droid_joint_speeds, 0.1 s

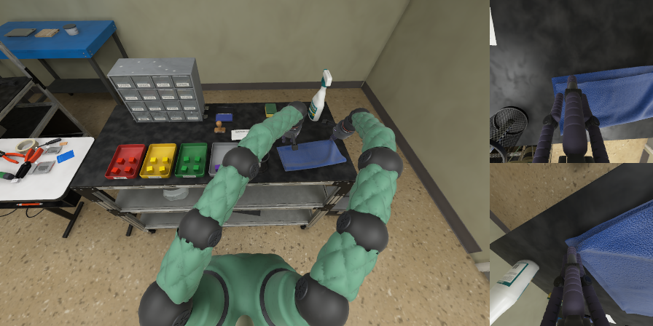R joints 25 50 8 48 -10 46 61, 727 -493 35, 37 0 -93, -92 -8 -37, 5. L joints -35 75 2 39 -26 60 75, 685 -234 88, 30 -8 -95, 49 -84 23, 32. Torso joints 190. Camera 49 -5 790, 57 -1 -82, -3 -100 0

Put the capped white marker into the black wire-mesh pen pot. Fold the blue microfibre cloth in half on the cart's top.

[0.00, 0.00, 0.00, 0.00, 0.00, 0.00, 0.00, 0.97, -0.10, 0.01, 0.24, 0.07, -0.66, -0.61, 0.36, 0.73, 0.000]
